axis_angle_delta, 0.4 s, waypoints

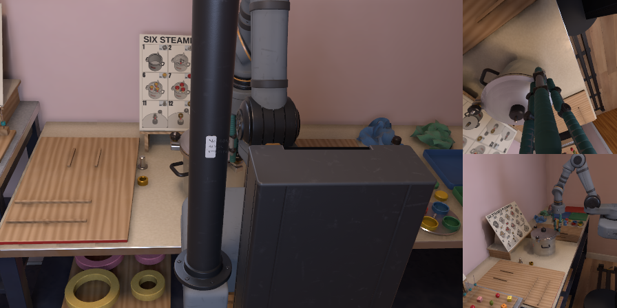R 452 43 186, 1 0 -100, -98 -21 0, 28. Base. Camera -600 219 864, 83 -12 -54, -11 -99 7

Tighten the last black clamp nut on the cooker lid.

position: 0.0 0.0 0.1; rotation: 0.01 -0.01 -1.00 36.8; gripper: 0.0
base: 0.0 0.0 0.0
